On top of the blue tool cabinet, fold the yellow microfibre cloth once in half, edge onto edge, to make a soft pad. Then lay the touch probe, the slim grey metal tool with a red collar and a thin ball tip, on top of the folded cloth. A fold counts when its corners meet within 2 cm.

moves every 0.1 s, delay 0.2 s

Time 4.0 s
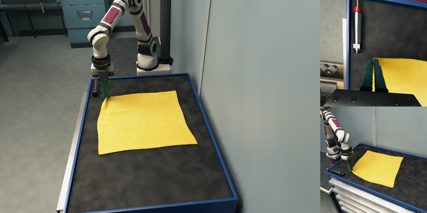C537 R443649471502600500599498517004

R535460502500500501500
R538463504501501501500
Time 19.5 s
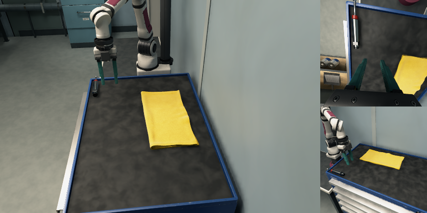C537 R441637477505600492599496517040

R468515526507500502500
R480520517
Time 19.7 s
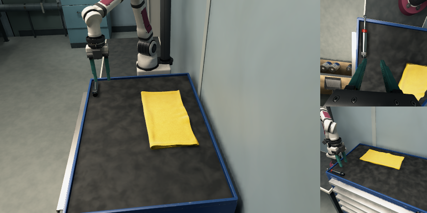C537 R433638483505600497599496517040

R491520507
R498515502
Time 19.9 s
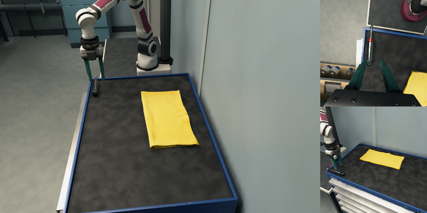C537 R428642487504600499599496517040

hold
hold
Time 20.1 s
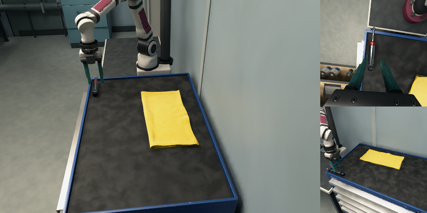C537 R428646488504600500599496516040

hold
R499502500
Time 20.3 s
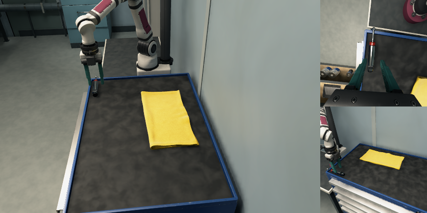C537 R428646488503600500599497516040

R499504500
R500506500
R501506500
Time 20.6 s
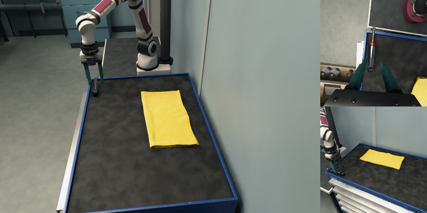C537 R428647488503600500599497516040

R501506500
R500505500
